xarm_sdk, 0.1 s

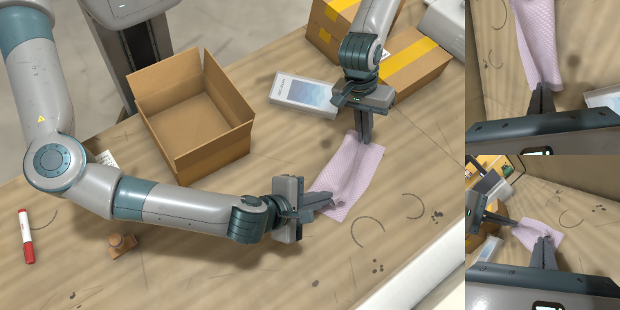R 748 87 49, 9 82 -57, 66 -48 -58, 2. L 679 289 31, 35 12 -93, -88 -31 -37, 2. Camera 885 -258 809, -40 27 -88, 57 82 -1
right.set_servo_cartesian([748.1, 87.3, 48.6, -134.7, -35.7, 23.9])
right.set_gripper_position(15)
left.set_servo_cartesian([679.4, 288.9, 30.7, -158.5, 0.0, -70.8])
left.set_gripper_position(16)

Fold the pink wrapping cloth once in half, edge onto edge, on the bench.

right.set_servo_cartesian([749.3, 87.7, 45.3, -134.7, -35.7, 23.8])
right.set_gripper_position(0)
left.set_servo_cartesian([677.2, 288.7, 20.8, -169.6, 0.4, -70.9])
left.set_gripper_position(0)
